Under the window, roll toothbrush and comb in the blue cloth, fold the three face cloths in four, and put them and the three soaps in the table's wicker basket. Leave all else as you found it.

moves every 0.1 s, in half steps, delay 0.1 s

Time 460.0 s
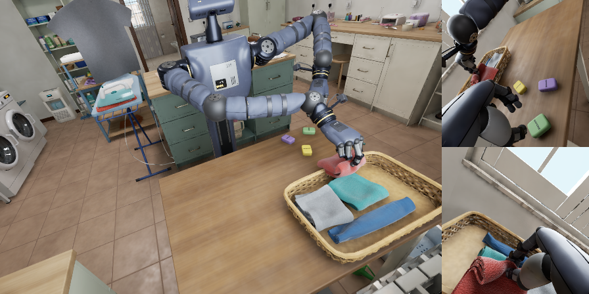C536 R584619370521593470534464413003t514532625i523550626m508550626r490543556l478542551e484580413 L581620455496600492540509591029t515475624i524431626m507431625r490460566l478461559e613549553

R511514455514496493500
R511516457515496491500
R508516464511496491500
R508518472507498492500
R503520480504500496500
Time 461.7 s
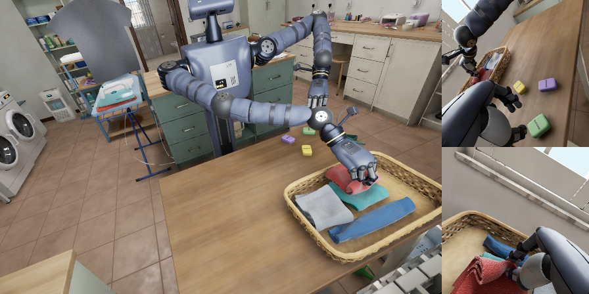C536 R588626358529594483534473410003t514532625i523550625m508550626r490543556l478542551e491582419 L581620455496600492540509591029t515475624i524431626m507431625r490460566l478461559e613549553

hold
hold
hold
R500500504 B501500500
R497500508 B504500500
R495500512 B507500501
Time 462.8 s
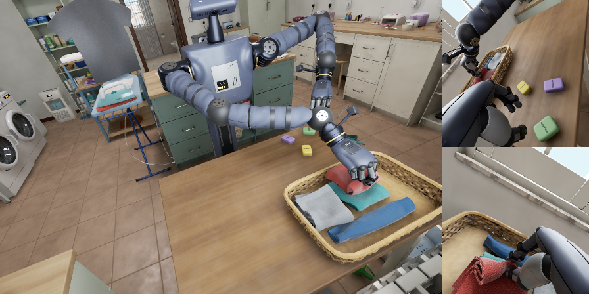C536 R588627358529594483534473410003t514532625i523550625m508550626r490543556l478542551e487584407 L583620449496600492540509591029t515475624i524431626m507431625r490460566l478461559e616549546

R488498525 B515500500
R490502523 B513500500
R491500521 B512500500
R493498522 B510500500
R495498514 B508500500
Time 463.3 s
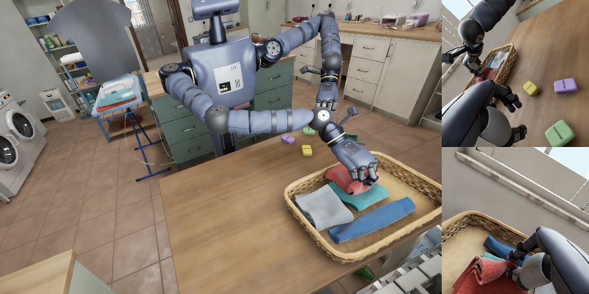C536 R588626357529594483534473410003t514532625i523550625m508550626r490543556l478542551e485585398 L586621442496600492540509591029t515475624i524431626m507431625r490460566l478461559e618549540

R497500508 B505500500
R498500504
hold
hold
hold
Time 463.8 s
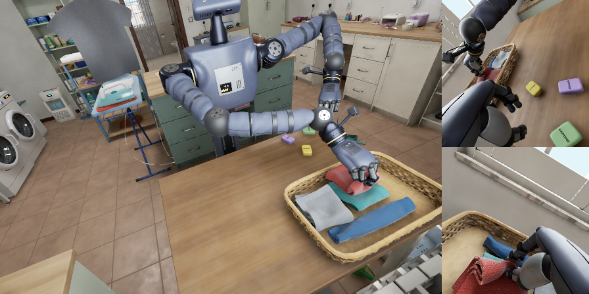C536 R588626357529594483534473410003t514532625i523550625m508550626r490543556l478542551e485585397 L587620441496600492540509591029t515475624i524431626m507431625r490460566l478461559e618549539

hold
R500500498502500500500
R503504490508500505500
R505508482515500509500e527478512
R507510480517498511500e531472516
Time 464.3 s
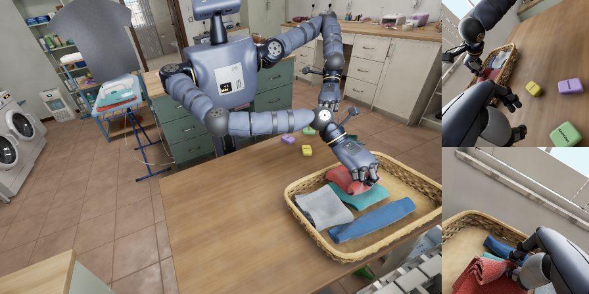C536 R589627356527595487534478409003t514532625i523550625m508550626r490543556l478542551e488583398 L586620441496600492540509591029t515475624i524431626m507431625r490460566l478461559e618549539

R507510478515498511500e537476522
R505512480513498509500
R505510482512498507500
R503508490
hold
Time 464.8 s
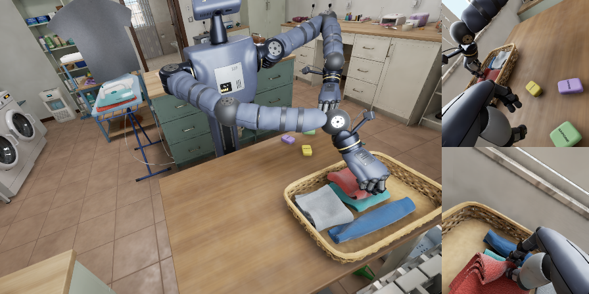C536 R590630352519598500537493408003t514531625i523549625m508550626r490543556l478542551e496579404 L587620441496600492540509591029t515475624i524431626m507431625r490460566l478461559e618549539

R498500500500502500500
hold
hold
R500500500496500498500m497487493
R500500500492500497500t503525492i498490496m498491495r500499502l500499501
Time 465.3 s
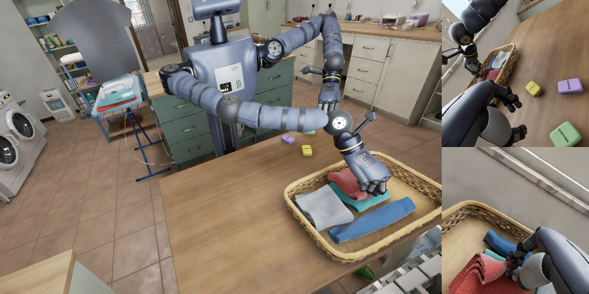C536 R590630352519598500537493407003t514531625i523549625m508550626r490543556l478542551e496580404 L586620441496600492540509591029t515475624i524431626m507431625r490460566l478461559e618549539

R500500494490502495500t502509497i501505500m499506498r500499503l501499503
R503496490490500495500t501494499i500518500m499517500r500498508l501498507
R503498490492500497500t501492499i499515499m499518499r500499505l500499505
Rt501490500i498517498m498516500
R500500500t501495500i499508499m499506500r500500502l500500502
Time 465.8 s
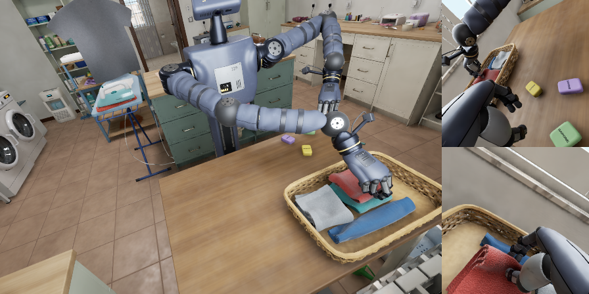C536 R591630350522597492536485408024t515526624i524565625m507567625r490541563l478539557e495581403 L586620441496600492540509591029t515475624i524431626m507431625r490460566l478461559e618549539

Rt500499500i500503500m500501500
Rm501498500
Rr500500502l500500501
Rm500499500
hold
R500500500
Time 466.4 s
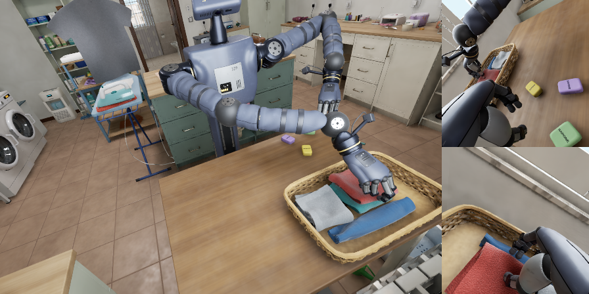C536 R591630350522597492536485408031t515524624i524570625m506569625r490541566l478539559e495581403 L587620441496600492540509591029t515475624i524431626m507431625r490460566l478461559e618549539

R500504498498500498500
R502506496496500498500
R503506490496500498500t500501500i500501500
R505502488496502498500t500506499i500498500m500497499r500500499l501500499
R505500488496502496500t501511498i499496500m500495499r500500497l501500497
R505498488496500494500t501513497i499494499m500494498
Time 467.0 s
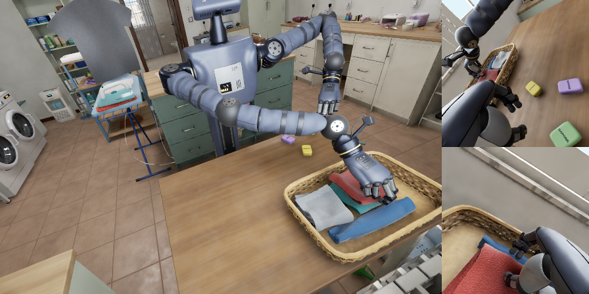C536 R592631348523597489535481408027t515526624i524569625m506568624r490541565l479539559e496581404 L586620441496600492540509591029t515475624i524431626m507431625r490460566l478461559e618549539

R501500486496500494500t500496501i500501500m500502501r500500501l500500501
R501500490498502494500t499491502i501503501l500500502
hold
Rl500500501
Rm500501500
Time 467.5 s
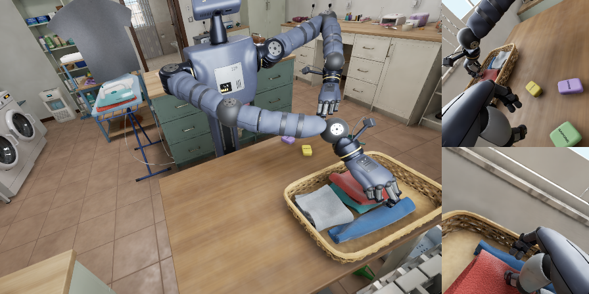C536 R592631345527595487533478408029t515525624i524569626m506569625r491541566l479539559e496582404 L587620441496600492540509591029t515475624i524431626m507431625r490460566l478461559e618549539

Rt500498500
R500500498
R503500492498500500500
R505500488496500498500
R505500488494500498500
R503500490494502498500t501500500
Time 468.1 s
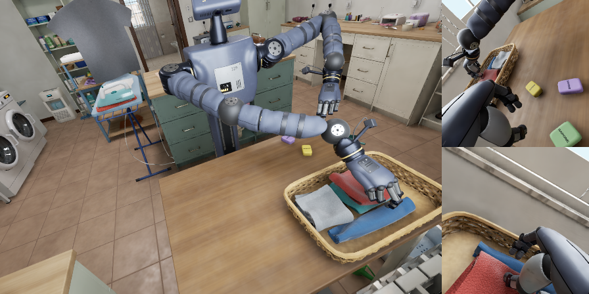C536 R593631344528595486533476409031t515523624i524569626m506569625r491541566l479539559e498582406 L587620441496600492540509591029t515475624i524431626m507431625r490460566l478461559e618549539

R503496492
R500490496498500500500
R500478500500498500500t500501500
R496468506504500502500
R488460525507498510500
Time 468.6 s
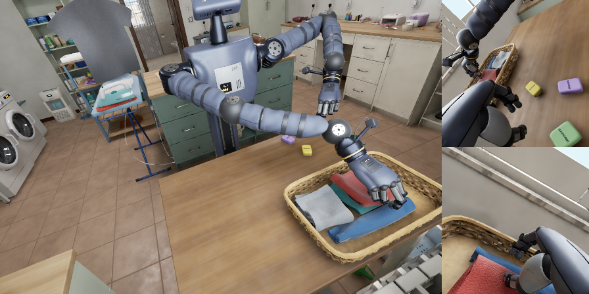C536 R593628343529594484533474409031t515524624i524569626m506569625r491541566l479539559e497580405 L587621441496600492540509591029t515475624i524431626m507431625r490460566l478461559e618549539

R481458547511496517500
R474462560513498523500e478470474
R470470566514502525500e489466483
R472480564514502525500e498478494
R477490553513502523500e504484502
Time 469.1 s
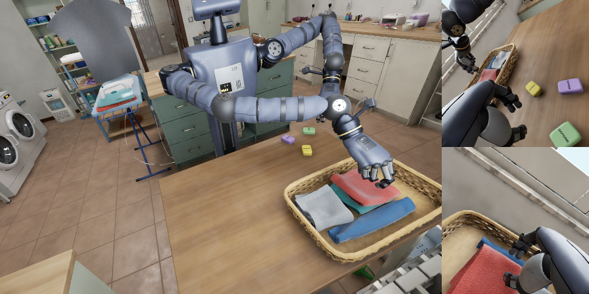C536 R587619357512599494536490407030t515524624i524569626m506569625r491541566l479539559e492573400 L586620441496600492540509591029t515475624i524431626m507431625r490460566l478461559e618549539

R486496535511502519500
R491498519507500512500
R495500510505500508500
hold
R500500500500500500500
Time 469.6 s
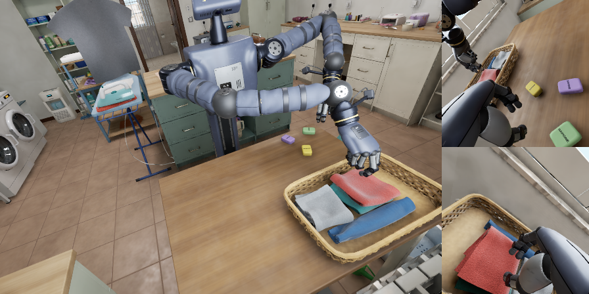C536 R584618364500600501536501407030t515524624i524569626m506569625r491541566l479539559e495571402 L587620441496600492540509591029t515475624i524431626m507431625r490460566l478461559e618549539

hold
hold
hold
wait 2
R498500500
hold
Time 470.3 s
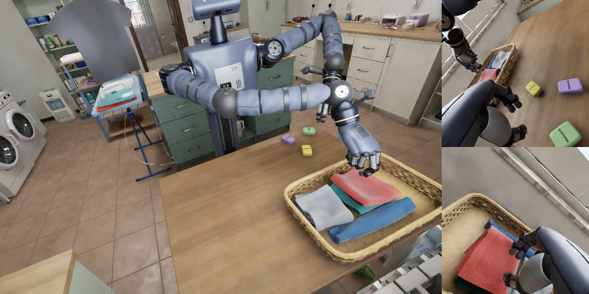C536 R583618363500600500536500407030t515524624i524569626m506569625r491541566l479539559e494571401 L587620441496600492540509591029t515475624i524431626m507431625r490460566l478461559e618549539

hold
hold
R498524506501500492500
R495548512503500486500
R493560510503500490500
R497554508500500496500
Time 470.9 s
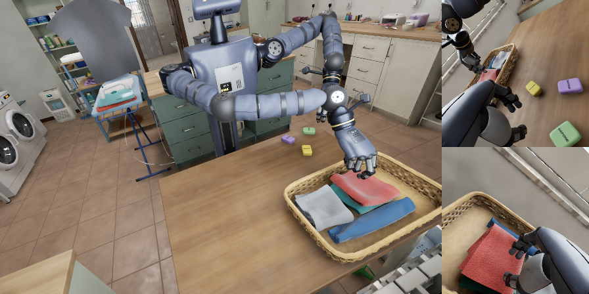C536 R583625365506600502536499407030t515524624i524569626m506569625r491541566l479539559e490578399 L587620441496600492540509591029t515475624i524431626m507431625r490460566l478461559e618549539

R500542506
R500528504
R500518502
R500510498
R503504492
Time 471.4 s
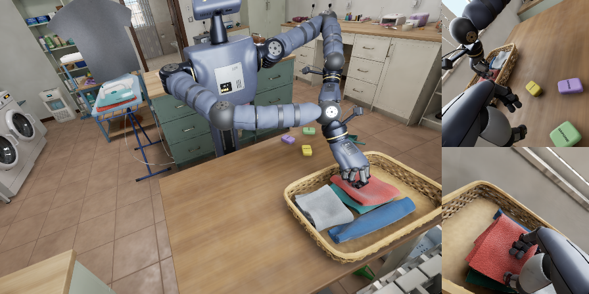C536 R583633366507600501536499407030t515524624i524569626m506569625r491541566l479539559e490582399 L587620441496600492540509591029t515475624i524431626m507431625r490460566l478461559e618549539

R503502488
R505500486
R505498484
R505498484
R505500486i499501500m500501501
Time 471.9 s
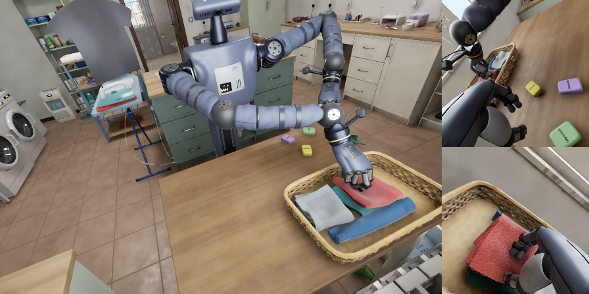C536 R584633363506600501536499407030t515524624i524569626m506569625r491541566l479539559e492581401 L587620441496600492540509591029t515475624i524431626m507431625r490460566l478461559e618549539

R503500490
hold
hold
hold
R500494500i501500500
R500484502498500498500t500496500i501504500m499506500
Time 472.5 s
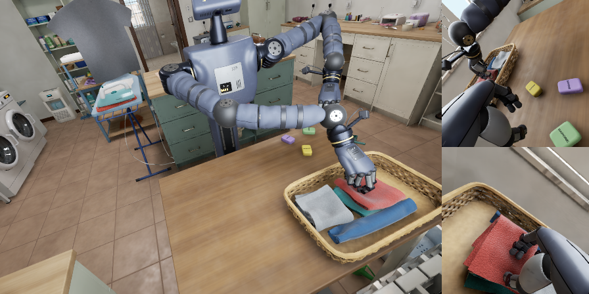C536 R585633361507600501536499407030t515524624i523570626m506569626r491541566l479539559e493581402 L586620441496600492540509591029t515475624i524431626m507431625r490460566l478461559e618549539

R504474504488500497500t500490500i500510500m499513500
R506470506478502495500t500497500i500503500m500505500e493484490
R505480508478502495500t500491500i500508500m501508500
R503492508480502495500t500497500i500503500m501501500
R505498508482502495500t500488500i500512500m500510500
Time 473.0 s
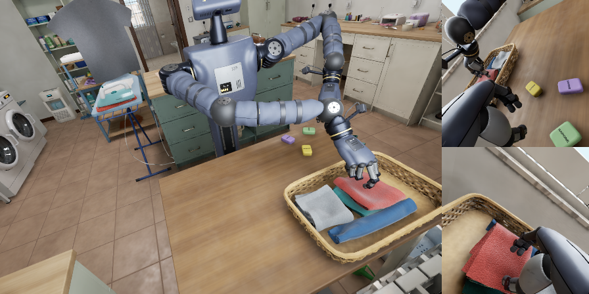C536 R586627362510599487535485407048t515516624i524578626m506580626r491541566l479539559e491579400 L586620441496600492540509591029t515475624i524431626m507431625r490460566l478461559e618549539

R505500508484500493500t500487500i500513500m500511500
R503510508490500495500
R500520506
R498516504
hold
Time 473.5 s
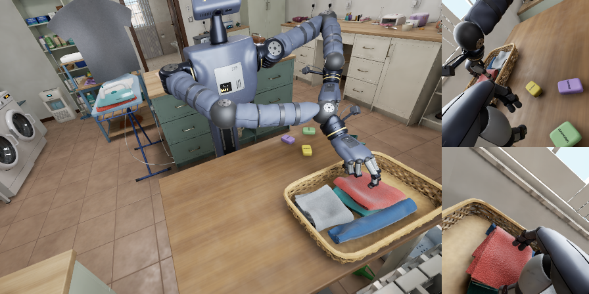C536 R587630364514597478533475409074t515502624i524592626m507591626r491541566l479539559e491581400 L586620441496600492540509591029t515475624i524431626m507431625r490460566l478461559e618549539

hold
R500500500
R502500500500498498500t500496500i500504500m500505500
R514498501503492490500t500493500i500507500m500508500
R524496500503486482500t500496500i500504500m500504500
R532500496505482478500t500491499i500506500m500510500
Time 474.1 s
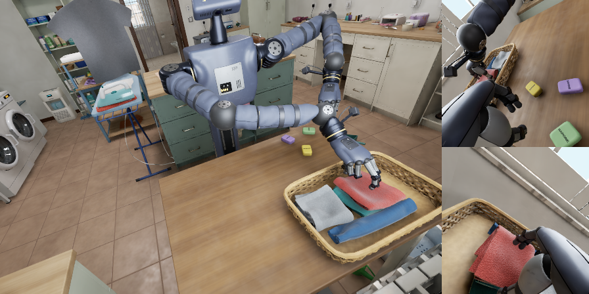C536 R589630364519596480536474410086t515496624i524597626m507597626r491541566l479539559e489582399 L587620441496600492540509591029t515475624i524431626m507431625r490460566l478461559e618549539

R534506496505484478500t500492498i500506499m500509499
R524512500505490484500i500507498
R512516503
R504516502t500499500m500501500
R502514500
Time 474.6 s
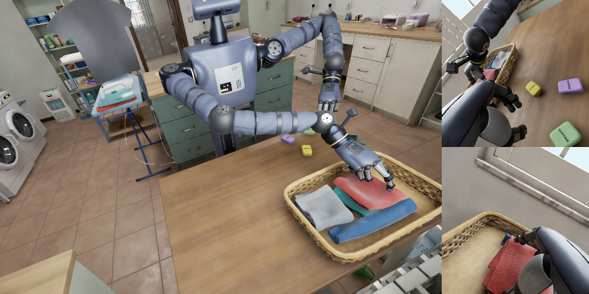C536 R596632364533593486541472413096t515488623i524602626m507606625r491541566l479539559e489586400 L587620441496600492540509591029t515475624i524431626m507431625r490460566l478461559e618549539

R500508496498500500500
R501502492496500498500
R503498490496502498500
R503498488496502498500
hold
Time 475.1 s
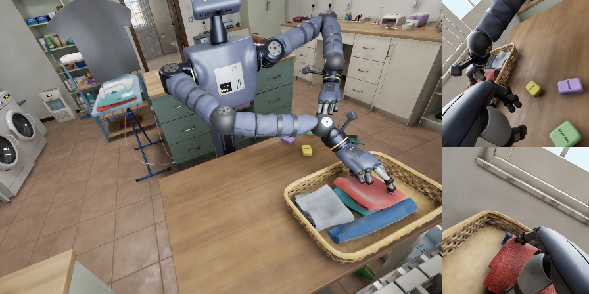C536 R596634362534593483540470413096t515487623i524602626m507607625r491541566l479539559e490586401 L586620441496600492540509591029t515475624i524431626m507431625r490460566l478461559e618549539

hold
hold
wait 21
R498500498494502498500e498496498
R498500498488502493500
R500498496488502493500
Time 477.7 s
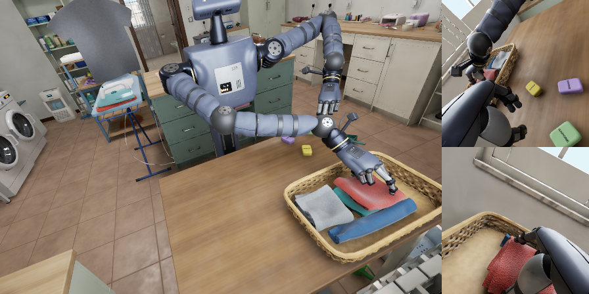C536 R596634361535591480539466414096t515487623i524602626m507607625r491541566l479539559e490586400 L587620441496600492540509591029t515475624i524431626m507431625r490460566l478461559e618549539

R501496492488504493500
R503496490490504493500
R503496490492502495500
hold
R500500498498500500500
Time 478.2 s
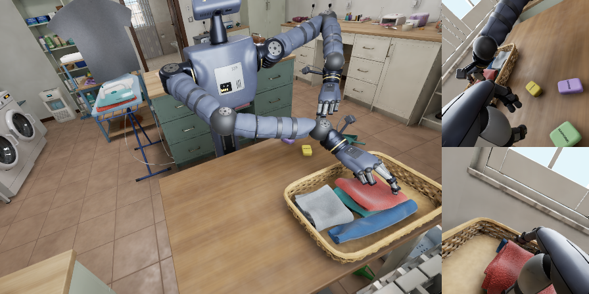C536 R597632359539587471535457417096t515487623i524602626m507607625r491541566l479539559e490588401 L587620441496600492540509591029t515475624i524431626m507431625r490460566l478461559e618549539

hold
Rt500501500
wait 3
Rt499501500
hold
hold
Rt500501500
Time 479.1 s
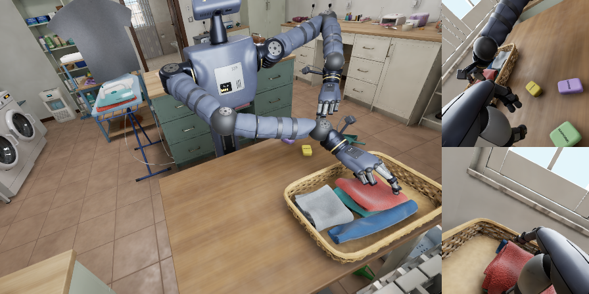C536 R597632359539587471535457417096t515490623i524602626m507607625r491541566l479539559e490588401 L587620441496600492540509591029t515475624i524431626m507431625r490460566l478461559e618549539

Rt500502500
Rt500502500
Rt500503500
Rt500500501
Rt500498501
hold
Rt500499500
hold
R500498498
R500492498502500500500
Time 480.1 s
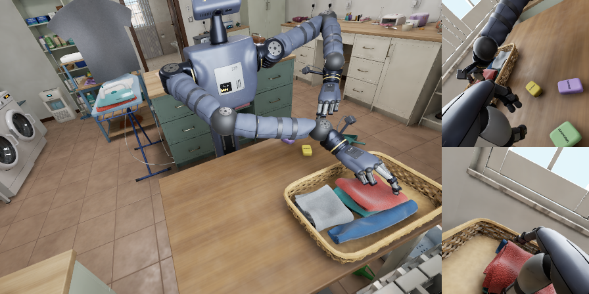C536 R597632359539587471535457417096t515488623i524602626m507607625r491541566l479539559e490588401 L587620441496600492540509591029t515475624i524431626m507431625r490460566l478461559e618549539

R500484498504500502500
R500476498506498502500
R498470500508498505500t500504501i500498500m500495500
R490470503509500509500i500498500
R486476507509500513500t500509501i500493499m500490500
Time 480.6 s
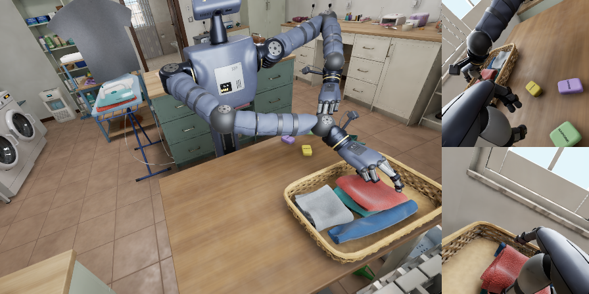C536 R597627358537590475536462415096t515490624i523599626m507604625r491541566l479539559e489584399 L587620441496600492540509591029t515475624i524431626m507431625r490460566l478461559e618549539

R486478507511500515500i500495498m500489500
R485480509511502515500t500511500m500488500
R483480511511504515500t500512500i500493499m500489500
R483480511511504515500t500506500i500498500m500497500
R483480511511504515500t500501500i500498500m500499500
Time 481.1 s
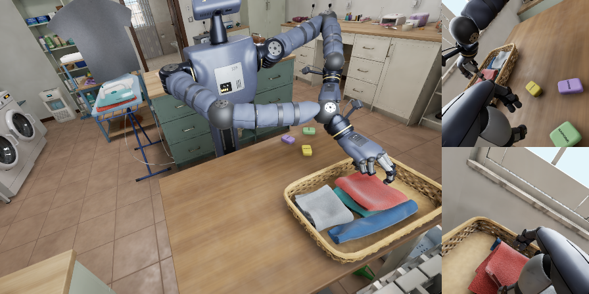C536 R592622361524596484539475411068t515505624i523589625m507588625r491541566l479539559e490578398 L587620441496600492540509591029t515475624i524431626m507431625r490460566l478461559e618549539

R481482509511506517500t500506500i500492500m500492500
R473486510515508521500t500511500i500487500m500488500
R473488510517508521500t500511500i500487500m500488500
R482492505511506513500t500511500i500494500m500495500
Rt500503500i500495500m500495500
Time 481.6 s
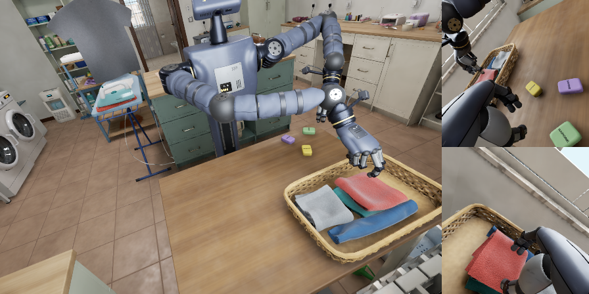C536 R586618364508600495536493407046t515515625i523576625m507576625r491541566l479539559e492574399 L587620441496600492540509591029t515475624i524431626m507431625r490460566l478461559e618549539

Rt500503500m500496500
R500500500t500500499i501500500m500499500
Rt500509498i500497499m500497499r500500499l500500499
R500498500t499500500i501500500m499500500r499500500l500499500
R500494500t500508499i500496499m500495499r500500499l500500499
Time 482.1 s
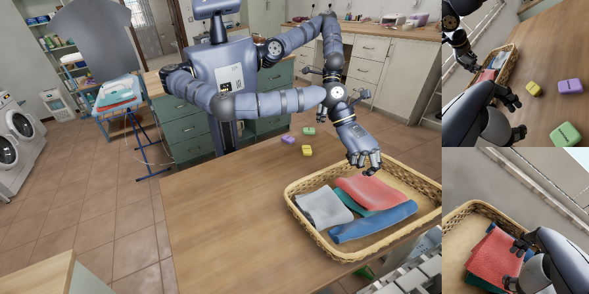C536 R585618364507600496535494407034t515523623i524572625m506572625r491541565l479539559e492573399 L587620441496600492540509591029t515475624i524431626m507431625r490460566l478461559e618549539

R500486500t500498501i500501501m500500501e500486500 L500502500e502492496
R500480500t500504500i499499500m500499500r500500501l501500500e500478500 Le505486492
R500476500t500497501i500501501m500502501l500500501e500474500 Le507484492
R500472502m500501500l500500501e500472500 Le507484490
R500468502e500468500 Le509482491
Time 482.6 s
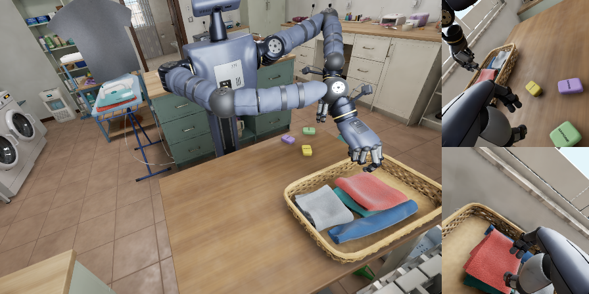C536 R585613364507600496535494407032t515524624i524572625m506571625r490540566l479539559e492568399 L587621441496600492540509591029t515475624i524431626m507431625r490460566l478461559e620545537

R500464500e498462500 Le509480489
R498460500e498460500 Le509480489
R498458500e498458500 Le509480489
R500458500e500456500 Le509480487
R500458500e500458500 Le507482488
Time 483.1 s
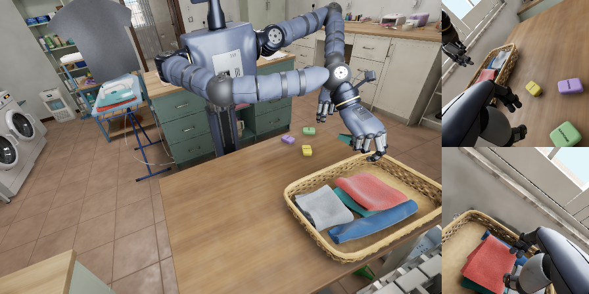C536 R585603364507600496535494407034t515522625i524572626m506572625r490540566l478539559e492557399 L586621441496600492540509591029t515475624i524431626m507431625r490460566l478461559e622540534

R500456500e500460500 Le507484490
R498458500e500460500 Le507484490
R500460500e500460500 Le507484488
R500466500e500464500 Le505486490
R500468500e500468500 L500498500e503488492
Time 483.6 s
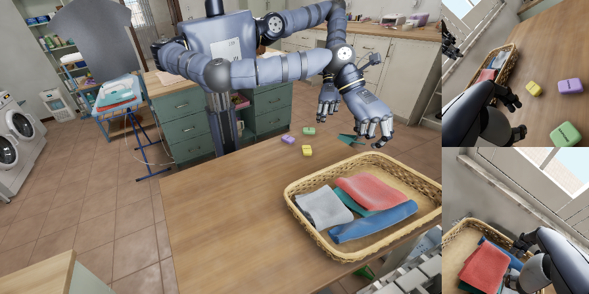C536 R585592364507600496535494407035t515522625i524572626m506572625r490540566l478539559e492546399 L586621441496600492540509591029t515475624i524431626m507431625r490460566l478461559e623536531

R500472500e498472500 Le502488494
R498478500e498478500 Le502492494
R498484500e500484500 L498498500e502494496
R500490500
R500496500
